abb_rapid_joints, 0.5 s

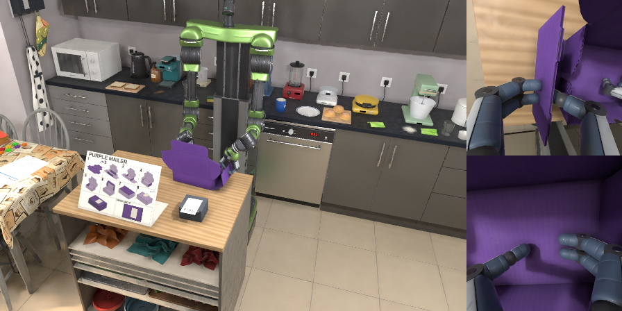R joints -15 4 93 36 -75 101, 522 -46 5, 21 0 -98, -6 -100 -2, 40, tips 0 -29 130, 12 28 131, -12 29 130. L joints 6 6 102 50 -100 89, 530 164 82, 19 -14 -97, -7 -99 13, 1, tips 0 5 130, 12 -12 130, -12 -14 130. Torso joints 728. Base. Camera 2192 636 1249, -83 -22 -52, -28 96 4
T_ROB_R: MoveAbsJ [-14.6,3.6,93.3,36.5,-74.8,101.1], vmax, fine, tool0;
T_ROB_R: g_MoveTo 40.2;
T_ROB_R: Set_thumb [0.0,-29.0,129.9];
T_ROB_R: Set_index [11.5,27.7,130.7];
T_ROB_R: Set_middle [-11.5,29.1,129.9];
T_ROB_L: MoveAbsJ [6.0,6.1,101.6,49.8,-100.1,89.2], vmax, fine, tool0;
T_ROB_L: g_MoveTo 1.1;
T_ROB_L: Set_thumb [0.0,5.5,129.8];
T_ROB_L: Set_index [11.5,-11.8,130.1];
T_ROB_L: Set_middle [-11.5,-13.7,130.2];
Set_torso [728.0];
Set_base [0.0,0.0,0.0];

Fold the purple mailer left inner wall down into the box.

T_ROB_R: MoveAbsJ [-14.1,3.1,91.8,37.9,-73.3,99.1], vmax, fine, tool0;
T_ROB_R: g_MoveTo 46.4;
T_ROB_R: Set_thumb [0.0,-29.5,130.2];
T_ROB_R: Set_index [11.5,28.3,130.8];
T_ROB_R: Set_middle [-11.5,40.6,138.9];
T_ROB_L: MoveAbsJ [-13.7,7.4,105.8,25.2,-97.4,101.3], vmax, fine, tool0;
T_ROB_L: g_MoveTo 0.0;
T_ROB_L: Set_thumb [0.0,-3.6,123.5];
T_ROB_L: Set_index [11.5,-6.9,127.1];
T_ROB_L: Set_middle [-11.5,-5.6,127.7];
Set_torso [726.9];
